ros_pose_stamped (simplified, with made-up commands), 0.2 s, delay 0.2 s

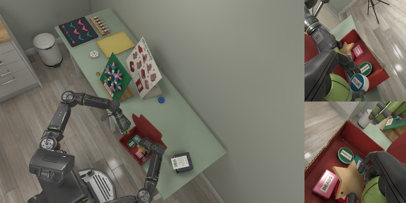R 543 -36 913, -1 0 -100, -16 99 0, 27, tips 16 18 107, 17 76 107, 6 45 65, -10 42 58, -22 41 53. L 477 133 986, 0 0 -100, -11 99 0, 33, tips 16 -23 125, 24 -71 125, 7 -72 125, -10 -43 56, -22 -42 51. Base. Camera 224 -346 2444, 34 34 -88, 82 -57 10
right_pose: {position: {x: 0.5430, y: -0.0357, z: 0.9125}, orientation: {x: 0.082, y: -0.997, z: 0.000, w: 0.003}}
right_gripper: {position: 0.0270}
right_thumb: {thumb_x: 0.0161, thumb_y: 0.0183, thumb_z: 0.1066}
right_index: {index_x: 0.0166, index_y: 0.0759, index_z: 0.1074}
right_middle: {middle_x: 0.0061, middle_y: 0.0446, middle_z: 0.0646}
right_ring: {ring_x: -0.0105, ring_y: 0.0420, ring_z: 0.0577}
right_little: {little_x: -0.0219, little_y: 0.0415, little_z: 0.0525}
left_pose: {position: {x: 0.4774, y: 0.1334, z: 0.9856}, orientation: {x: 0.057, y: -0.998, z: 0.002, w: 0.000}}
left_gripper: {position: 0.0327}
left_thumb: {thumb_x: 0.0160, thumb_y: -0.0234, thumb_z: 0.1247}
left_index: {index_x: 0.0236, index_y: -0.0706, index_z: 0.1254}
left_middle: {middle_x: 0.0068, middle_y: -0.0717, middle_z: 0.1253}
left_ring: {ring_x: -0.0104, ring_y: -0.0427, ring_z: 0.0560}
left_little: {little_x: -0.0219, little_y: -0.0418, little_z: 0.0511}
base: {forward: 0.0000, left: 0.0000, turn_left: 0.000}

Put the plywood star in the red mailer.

right_pose: {position: {x: 0.5442, y: -0.0339, z: 0.8818}, orientation: {x: 0.081, y: -0.997, z: 0.000, w: 0.002}}
right_gripper: {position: 0.0121}
right_thumb: {thumb_x: 0.0161, thumb_y: 0.0213, thumb_z: 0.1056}
right_index: {index_x: 0.0171, index_y: 0.0715, index_z: 0.1066}
right_middle: {middle_x: 0.0061, middle_y: 0.0446, middle_z: 0.0645}
right_ring: {ring_x: -0.0106, ring_y: 0.0421, ring_z: 0.0574}
right_little: {little_x: -0.0215, little_y: 0.0415, little_z: 0.0525}
left_pose: {position: {x: 0.4776, y: 0.1337, z: 0.9855}, orientation: {x: 0.057, y: -0.998, z: 0.002, w: 0.001}}
left_gripper: {position: 0.0180}
left_thumb: {thumb_x: 0.0163, thumb_y: -0.0355, thumb_z: 0.1222}
left_index: {index_x: 0.0233, index_y: -0.0657, index_z: 0.1245}
left_middle: {middle_x: 0.0067, middle_y: -0.0648, middle_z: 0.1233}
left_ring: {ring_x: -0.0107, ring_y: -0.0431, ring_z: 0.0562}
left_little: {little_x: -0.0215, little_y: -0.0418, little_z: 0.0513}
